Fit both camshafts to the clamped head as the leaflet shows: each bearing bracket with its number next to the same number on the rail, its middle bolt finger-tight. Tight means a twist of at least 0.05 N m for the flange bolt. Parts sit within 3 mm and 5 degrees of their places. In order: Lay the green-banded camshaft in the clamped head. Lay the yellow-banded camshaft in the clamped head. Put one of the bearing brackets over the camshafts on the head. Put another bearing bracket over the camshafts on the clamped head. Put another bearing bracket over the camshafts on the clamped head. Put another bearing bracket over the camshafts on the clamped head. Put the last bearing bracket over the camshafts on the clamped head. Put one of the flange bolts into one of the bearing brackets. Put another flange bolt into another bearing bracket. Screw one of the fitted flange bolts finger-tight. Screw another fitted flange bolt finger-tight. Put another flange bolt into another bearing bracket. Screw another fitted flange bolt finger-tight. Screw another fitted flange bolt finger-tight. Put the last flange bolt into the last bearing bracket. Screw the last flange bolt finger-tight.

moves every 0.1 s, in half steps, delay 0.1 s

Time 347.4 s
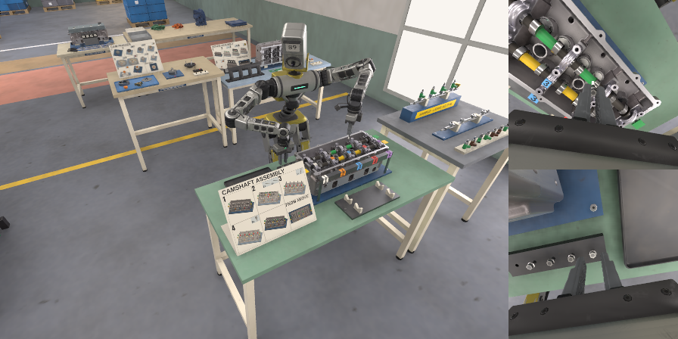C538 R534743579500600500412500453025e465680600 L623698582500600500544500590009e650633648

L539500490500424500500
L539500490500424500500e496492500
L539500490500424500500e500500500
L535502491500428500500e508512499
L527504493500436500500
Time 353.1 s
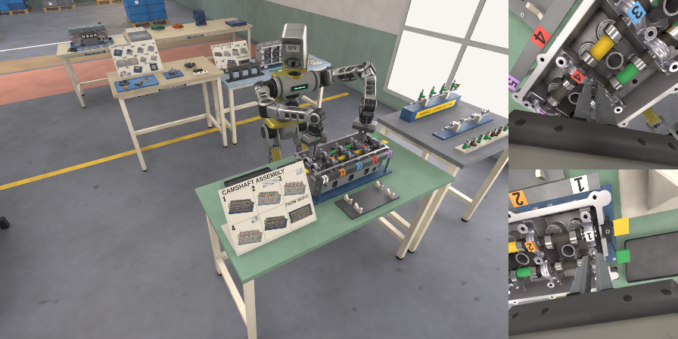C538 R566704541500600500413500451009e511661587 L638710578500600500416501554009e651637647

R499508503
hold
R500500500
hold
hold
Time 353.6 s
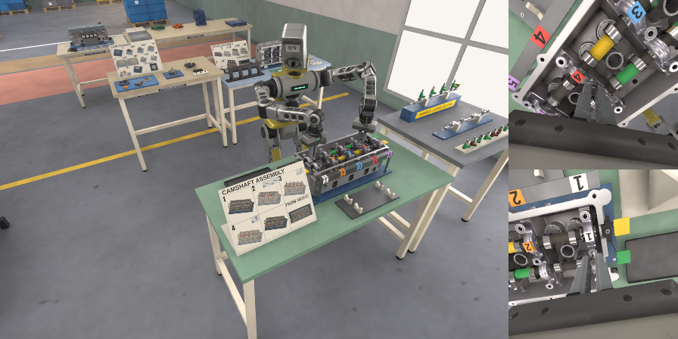C538 R566705541500600500413500451009e511661587 L638710578500600500416501554009e651637647

R502506499500490500500
R504510500500482500500
R502514499500478500500
R501516497500478500500
R499516498500478500500
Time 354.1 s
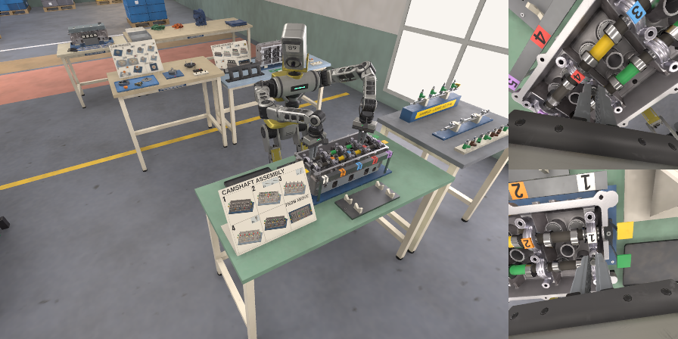C538 R566707541500600500420500440009e511663587 L638710578500600500416501554009e651637647

R499514503500480500500
R499510503500488500500
R500508500
R500506500
R500506500
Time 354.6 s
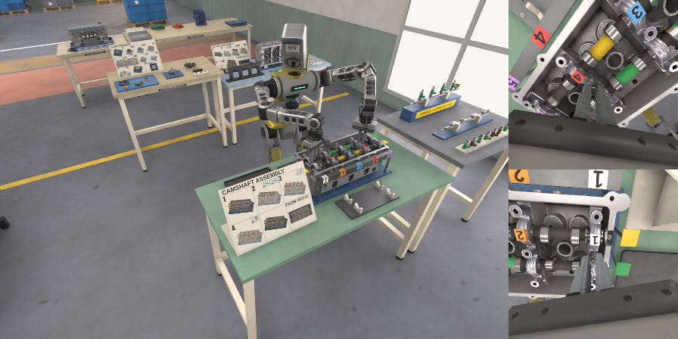C538 R566710541500600500428500431009e511664586 L638710578500600500416501554009e651637647

hold
hold
R498506501500548500500 L499506503502546499500
R500506500500594500500 L499508503502592499500
R500506500500612500500 L501508502503610501500
R500506500500614500500 L501508502503612501500
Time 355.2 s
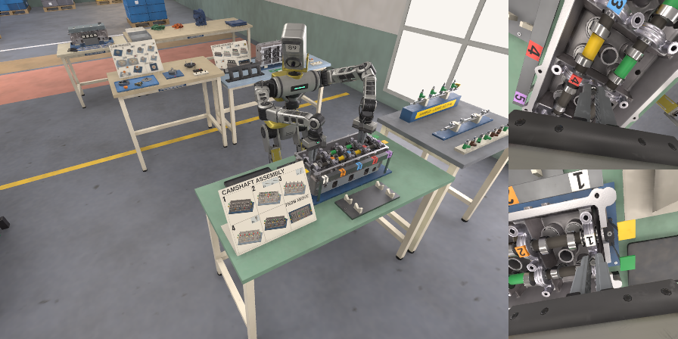C538 R566710541500600500409500459009e511664586 L638710578501600499438501578009e652639647

R500506500500614500500 L501508502502612499500
R500506500500614500500 L499508503500612500500e512510502
R501506502502614499500 L499508503500612500500
R503504501502614499500 L499506503502614499500
R503504501500616500500 L500506500502614499500
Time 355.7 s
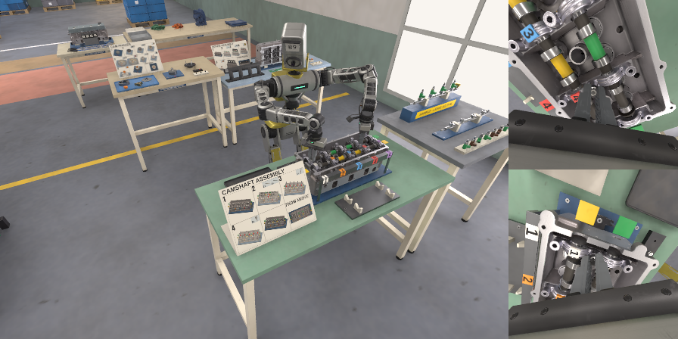C538 R566710541500600500426500567009e510664586 L638710578501600499545501589009e655643647

R503504501500616500500 L500506500502612499500
R503504501500614500500 L498506501501612502500
R503504501500614500500 L498506501501612502500
R504504498499614498500 L497506499500612500500
R504504498499614498500 L497506499500612500500e502508499
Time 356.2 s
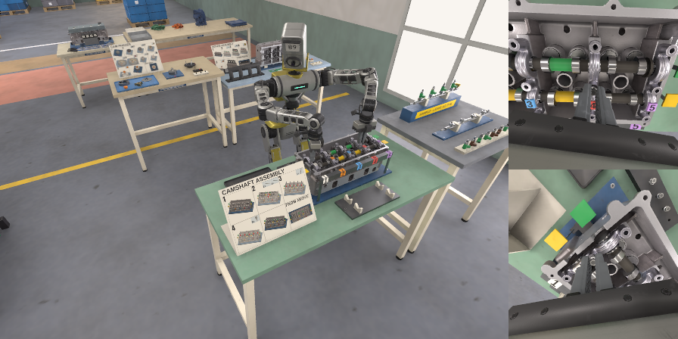C538 R566710541500600500523500597009e510664586 L638710578500600499600500507009e657647647

R504504498500614500500 L497506499501614502500
R504504498500614500500 L498506501503614501500
R504504498499614498500 L498506501500612500500
R503502497499614498500 L497506499500612500500
R503502497500616500500 L497504499503614501500
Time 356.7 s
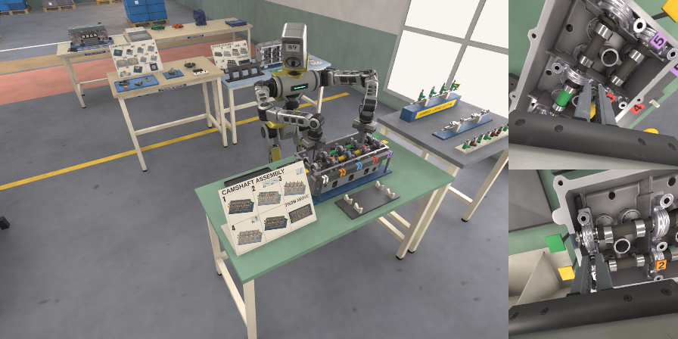C538 R566710542500600500596500528009e510665586 L638710578500600499557499418009e658650647

R504500498498616501500 L496502500503614501500
R503500497498614501500 L497502499500612500500e499504498
R501500497500614500500 L497502499500612500500e499502498
R501498497499614498500 L497500499500612500500
R501498497498614501500 L498500501500612500500
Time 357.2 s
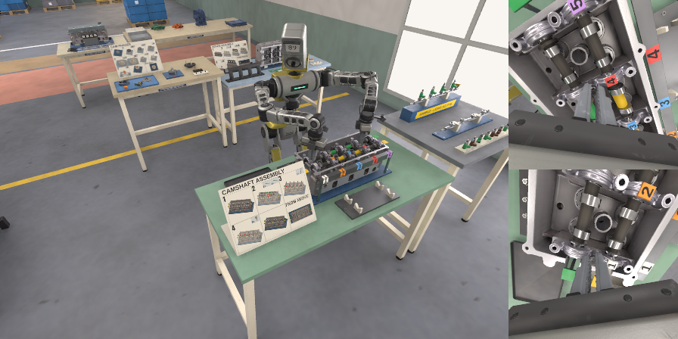C538 R566710542500600500571500430009e511666586 L638710578500600500458500409009e658652647

R502498499500616500500 L498500501500612500500
R500496500500616500500 L498498501502612499500
R500496500500614500500 L498498501502612499500
R500494500500606500500 L497498503500604500500
R498494501500566500500 L499498503500564500500
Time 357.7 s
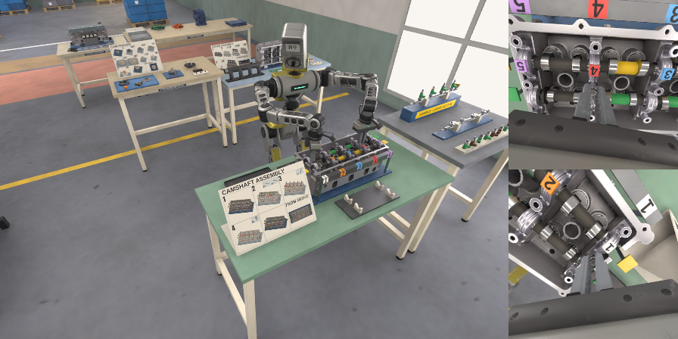C538 R566710541500600500474500404009e511666586 L638710578500600500400500490009e659654647

L499498503501522502500
R498494501498504501500
hold
hold
R499498503500500500500
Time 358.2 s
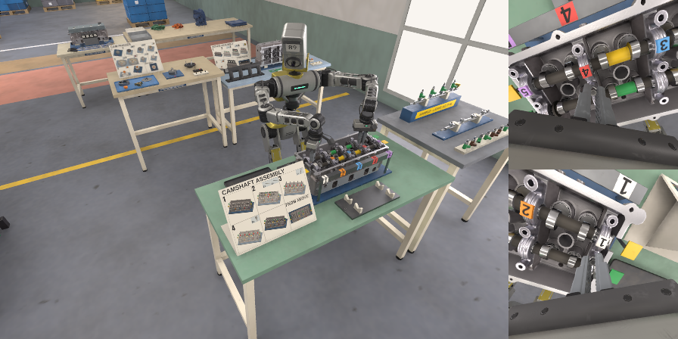C538 R566710541500600500455500411009e511666586 L638710578500600500400500509009e659654647

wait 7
R499498503500500500514 L499498503500500500515
R499498503500500500509 L499498503500500500509
hold
R500502500
hold
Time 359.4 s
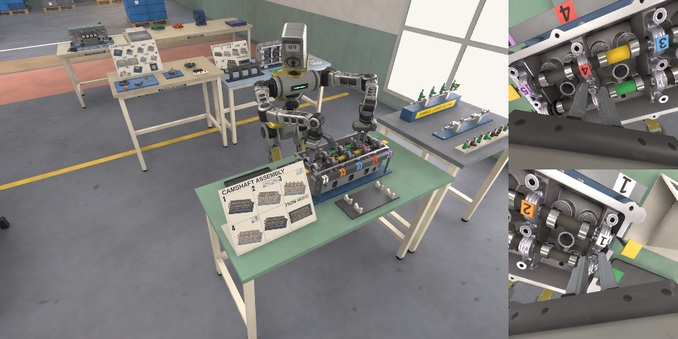C538 R566710542500600500455500411018e511666586 L637710578500600500400500510018e659654647

R500502500500468500500 L500500500500468500500
R500500500500422500500 L498498501500422500500
R500498500500392500500 L500498500500394500500
R500500500500384500500 L500500500500386500500
R499500498500384500500 L500500500500384500500
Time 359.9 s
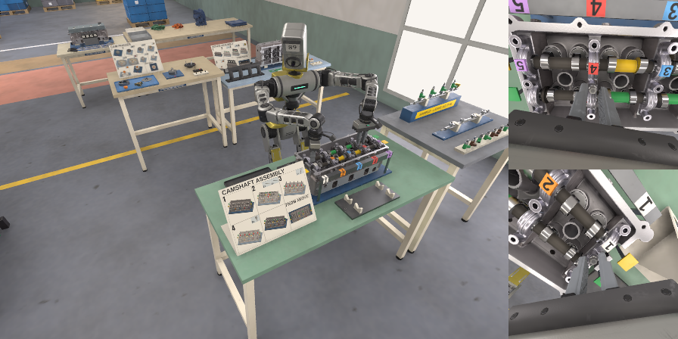C538 R566710541500600500513500401018e511666586 L637710578500600500412500452018e659654647

R499500498500384500500 L500500500500384500500e497488499
R502500499500384500500 L502500499500382500500e496488500
R503500501500384500500 L501500497500382500500e496490502
R501500502500384500500 L500500500501384502500
R498500501500384500500 L500498500500384500500
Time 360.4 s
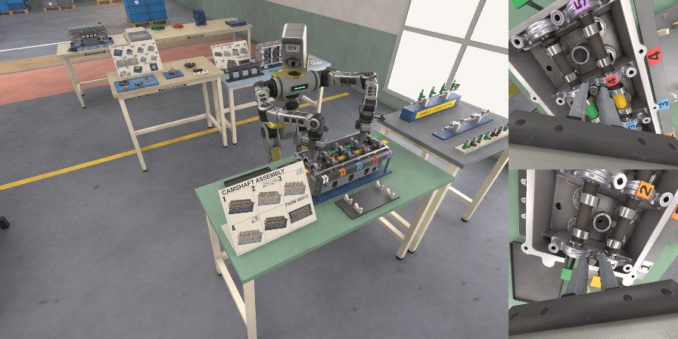C538 R566710541500600500594500465018e511665586 L638710578500600500502500400018e658651647

R498502501500384500500 L500500500500384500500
R499500498500384500500 L499500498500384500500
R500500500500384500500 L500500500500384500500
R500500500500382500500 L500500500500384500500e496484502
R498500501499382498500 L500500500500384500500
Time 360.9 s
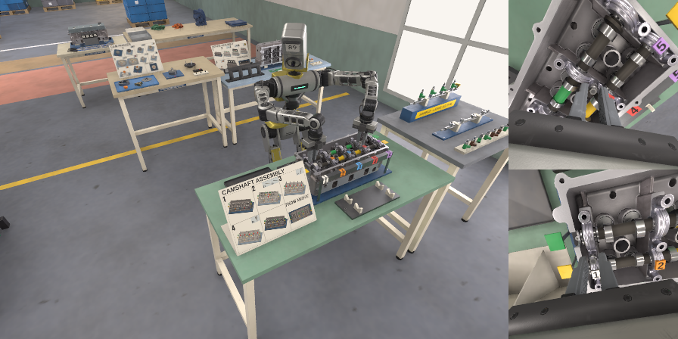C538 R566710541500600500574500567018e511665586 L638710578500600500590500456018e658649647

R500498500499384498500 L499498498500384500500
R500500500500384500500 L500500500500384500500
R503500501500384500500 L500500500500384500500
R501500502500384500500 L500500500500384500500
R500500500500384500500 L500500500500384500500
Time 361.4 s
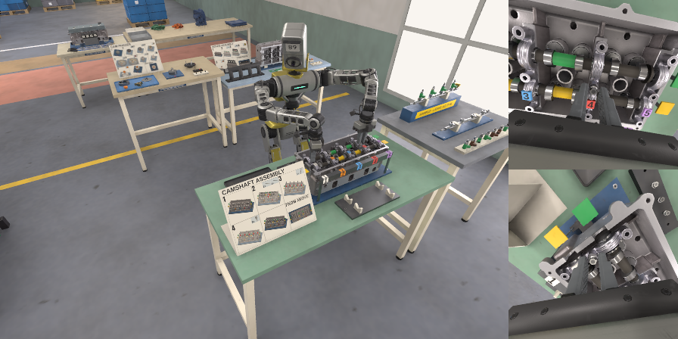C538 R566710542500600500474500597018e510664586 L638710578500600500581500559018e657646647

R499500498500384500500 L501502502500384500500e491482499
R502500499500384500500 L501500502502384499500
R500500500500384500500 L500498500500384500500
R500500500500384500500 L502500499500384500500
R500500500500414500500 L500500500500414500500
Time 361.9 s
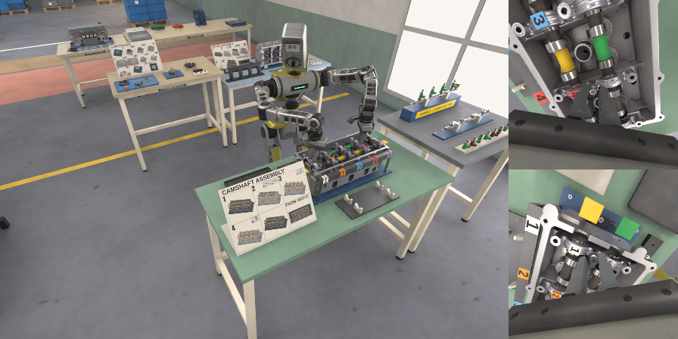C538 R566710541500600500405500532018e510664586 L638710578500600500496500600018e655643647

R500500500500460500500 L500500500500460500500
hold
hold
R500500500500502500482 L500500500500500500482
hold
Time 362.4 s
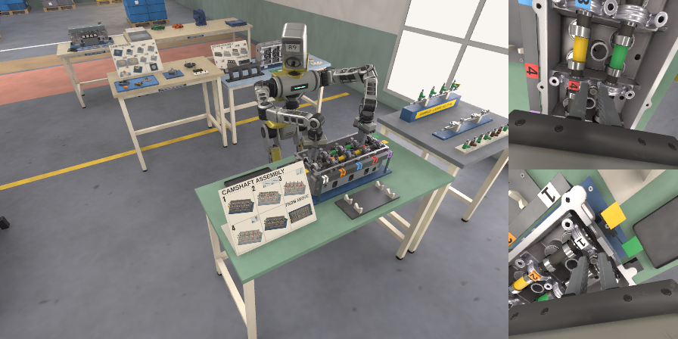C538 R566710541500600500400500494018e510664586 L638710578500600500458500591018e654642647

R502500499500500500500
hold
R502500499500510500500 L500500500500512500500
R502500499500552500500 L500500500500554500500
R502500499500596500500 L500500500500596500500
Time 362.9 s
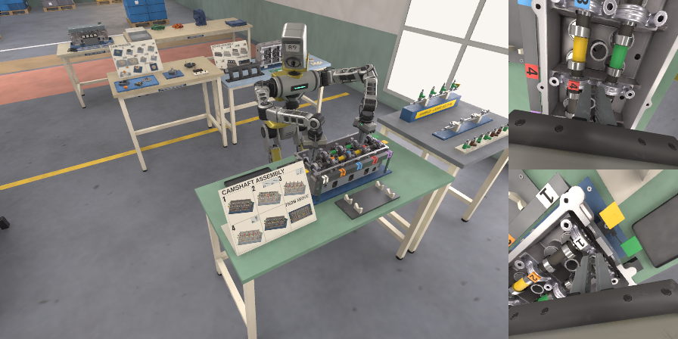C538 R566710541500600500400500497009e510664586 L638710578500600500461500592009e654642647

R502500499500614500500 L498500501500614500500
R502500499500618500500 L497500499500618500500
R502500499498618501500 L498500501500618500500
R502500499498616501500 L498500501500618500500e504506500
R502500499500616500500 L498500501500618500500
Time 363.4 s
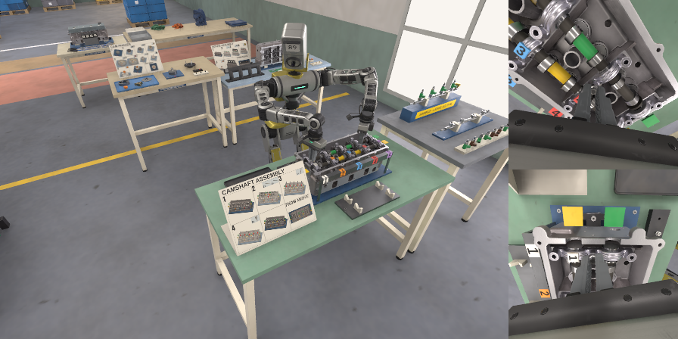C538 R566710541499600500452500588009e511664586 L638710578500600500566500575009e656646647

R502500499499616498500 L498500501500618500500
R502500499499616498500 L498500501500616500500
R502500499500616500500 L498500501500616500500
R502500499500616500500 L498500501500618500500
R502500499498616501500 L498500501500618500500
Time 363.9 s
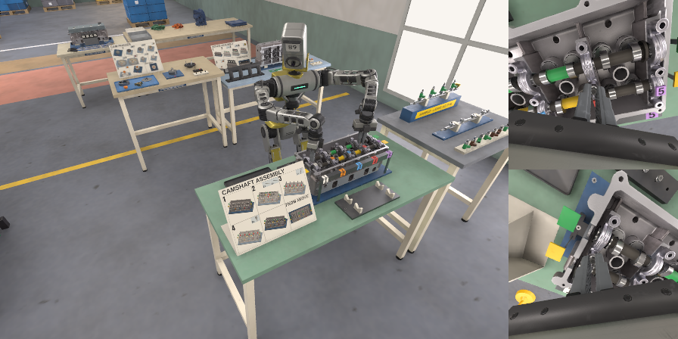C538 R566710541500600501556500583009e511664586 L638710578500600499597500476009e658649647

R502500499498616501500 L498500501500618500500
R502500499499616498500 L500500500500618500500e499504498
R503500501499616498500 L500500500500618500500
R503500501500616500500 L500500500500618500500
R504500500500616500500 L500500500500618500500
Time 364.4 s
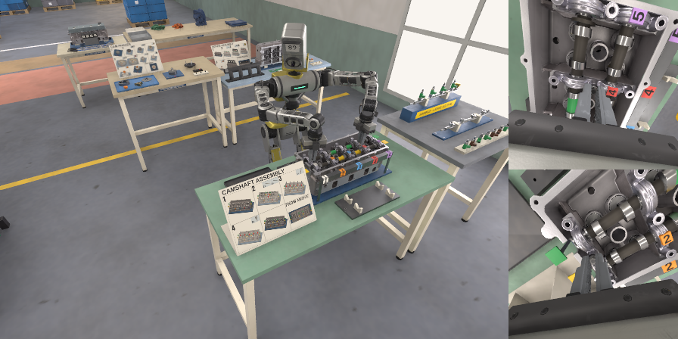C538 R566710541500600500600500500009e511665586 L638710578500600499533500405009e658651647

R504500500500616500500 L500500500500616500500
R504500500500616500500 L500500500500616500500
R503500501500616500500 L500500500500618500500
R503500501500616500500 L500500500500618500500e499502498
R504500500500616500500 L500500500500618500500e499500498
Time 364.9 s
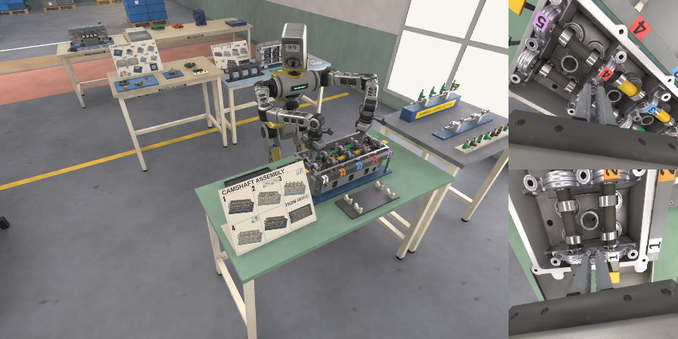C538 R566710541500600500536500407009e511666586 L638710578499600500423500436009e659654647

R504500498500616500500 L500500500500618500500e499502498
R504498498500606500500 L500500500500606500500
R504498498497564499500 L500500500500564500500
L500500500500522500500
R504498498499502498500
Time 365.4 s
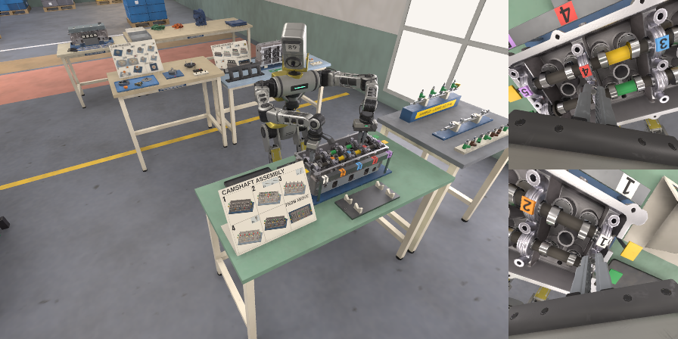C538 R566710541499600500456500410009e511666586 L638710578500600500401500514009e659655647

hold
hold
R500500500500500500500
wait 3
R500500500500500500514 L500500500500500500515
R500500500500500500509 L500500500500500500509
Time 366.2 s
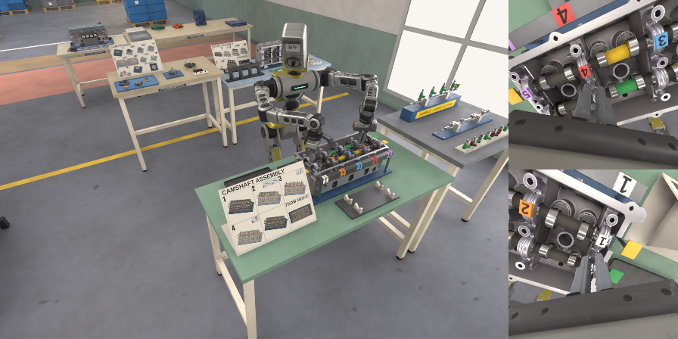C538 R566710541499600500455500411015e511666586 L638710578500600500401500514010e659655647

R500500500500494500500 L500500500500494500500
R502500499499454498500 L500500500500456500500
R502500499499410498500 L500500500500412500500
R500498500500388500500 L500498500500390500500
R500498500500384500500 L500500500500384500500
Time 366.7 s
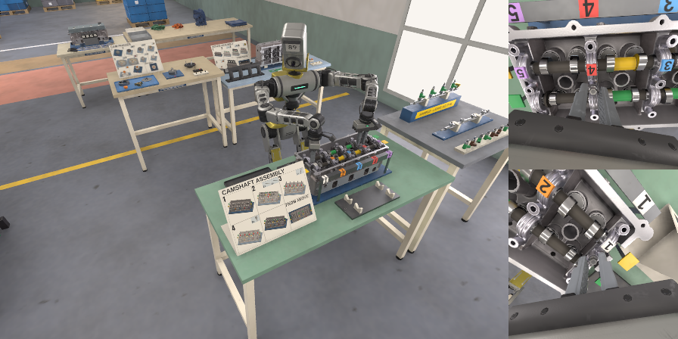C538 R566710541500600500509500400018e511666586 L638710578500600500408500461018e659654647

R500500500500384500500 L500500500500384500500
R500502500500384500500 L500500500500384500500e498488501
R499502498500384500500 L500500500500384500500
R501500497500384500500 L499500498500384500500
R502500499500384500500 L502500499500382500500
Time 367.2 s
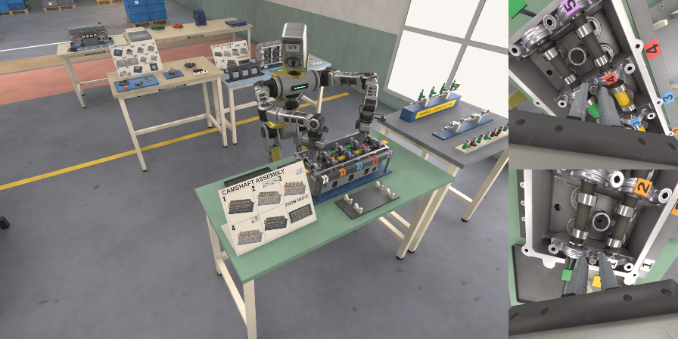C538 R566710541500600500588500452018e511665586 L638710578500600500481500402018e659652647

R502500499500382500500 L502500499500382500500
R500500500499382498500 L500502500500384500500
R500498500499384498500 L498502501500384500500e496486502
R500500500498384501500 L498500501500384500500
R500500500498384501500 L498500501500384500500
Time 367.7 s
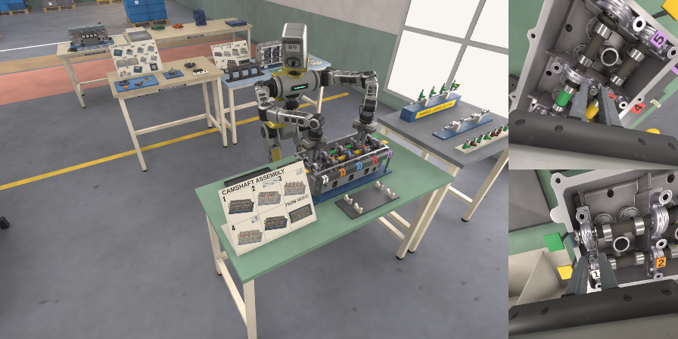C538 R566710541500600500576500565018e511665586 L637710578500600500585500447018e658649647

R500500500500384500500 L500500500500384500500
R500498500500384500500 L500498500500384500500
R500498500500384500500 L503500501500384500500
R500500500500384500500 L503500501500384500500e494484502
R500500500500384500500 L500500500500384500500
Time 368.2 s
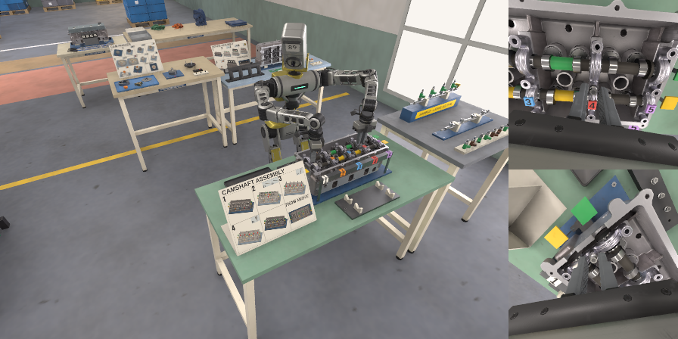C538 R566710541500600500489500599018e511664586 L638710578500600500591500541018e657648647

R500500500500384500500 L499498498499384498500
R499500498500384500500 L500500500500384500500
R499500498501384502500 L498498501500384500500
R500500500501384502500 L498500501500384500500
R499500503500388500500 L500500500500388500500
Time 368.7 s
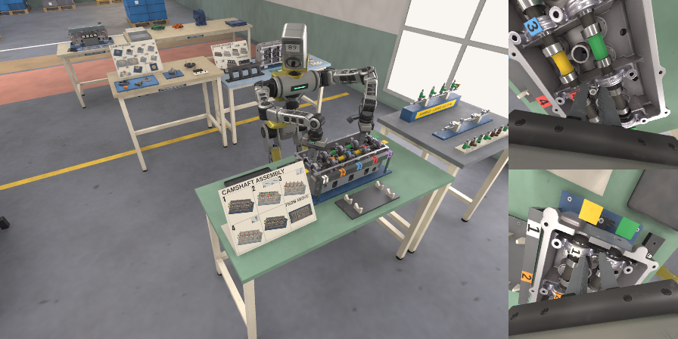C538 R566710541500600500407500536018e511664586 L637710578501600500506500600018e655644647

R498500501500426500500 L502500499500426500500
R500500500500472500500 L500498500500472500500
hold
hold
R500500500500502500482 L500500500500502500482
